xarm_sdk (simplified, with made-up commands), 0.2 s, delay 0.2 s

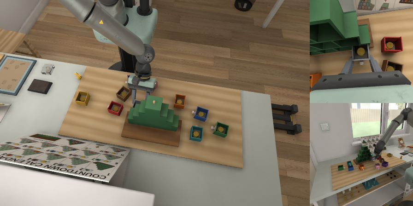R 476 241 53, 52 -2 -85, -5 -100 0, 47. Base. Camera 855 366 819, -45 -7 -89, -18 98 2
arm.set_servo_cartesian([475.6, 241.3, 52.9, -179.8, -31.3, -2.7])
arm.set_gripper_position(360)
base.move(0.0, 0.0, 0.0)

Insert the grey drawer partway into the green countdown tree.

arm.set_servo_cartesian([493.9, 238.1, 55.0, -180.0, -27.9, 0.2])
arm.set_gripper_position(341)
base.move(0.0, 0.2, 0.0)
